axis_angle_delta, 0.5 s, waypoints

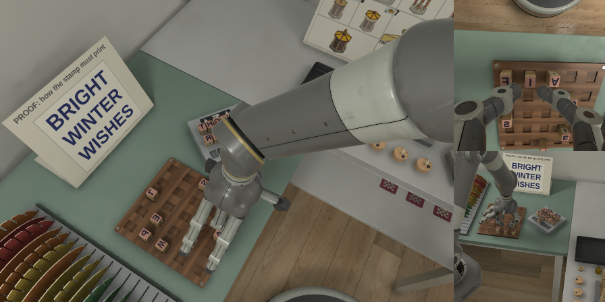R 496 109 66, -3 6 -100, -47 88 6, 21, tips 0 -23 176, 30 125 157, 0 21 178, -30 125 157. Camera 310 263 749, 40 -28 -87, -51 -86 5

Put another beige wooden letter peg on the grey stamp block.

position: -0.2 0.3 -2.9; rotation: 0.21 0.53 0.82 0.7; gripper: 2.1; thumb: 0.0 0.0 0.0; index: 0.0 0.0 0.0; middle: 0.0 0.0 0.0; ring: 0.0 -0.1 0.0
